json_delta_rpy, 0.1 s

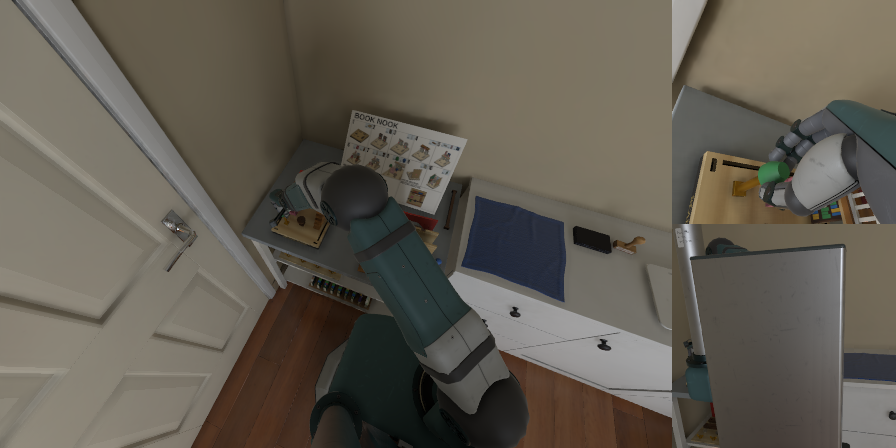R 392 579 867, 4 0 -100, 47 88 2, 20, tips 15 29 124, 24 65 125, 7 64 126. Base. Head 24 60. Camera 1 200 1653, 46 20 -86, 41 -91 0

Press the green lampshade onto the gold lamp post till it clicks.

{"arm": {"grip": 0.18}}
